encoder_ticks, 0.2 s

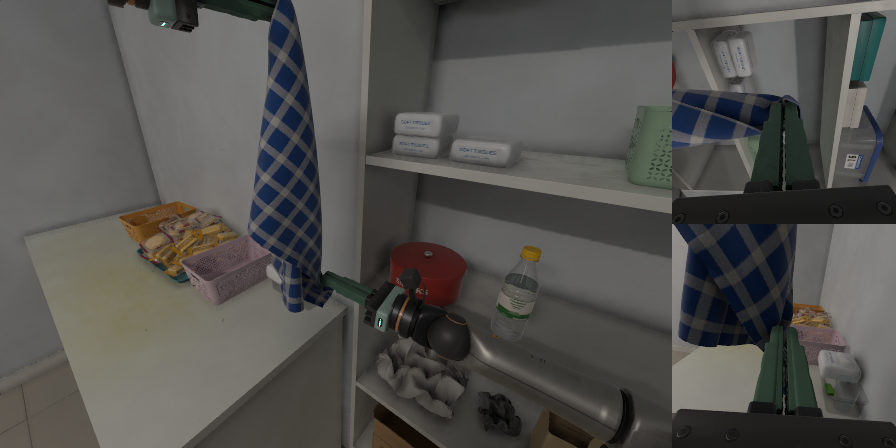R joints 56 43 -65 100 -7 2 -107, 579 -34 1020, 61 79 8, 79 -62 1, 2. L joints 129 28 -83 61 -47 45 74, 558 27 1437, 54 -84 -8, 6 -7 100, 2. Torso joints 281. Head -5 24. Camera 132 -8 1336, 91 -8 -41, -9 -100 0
2686,2539,1310,3183,1970,2068,827,2,3510,2369,1108,2742,1512,2556,2887,2,281,1991,2321

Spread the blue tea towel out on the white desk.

2687,2539,1308,3183,1970,2068,827,4,3510,2370,1108,2742,1512,2556,2887,5,281,1990,2323
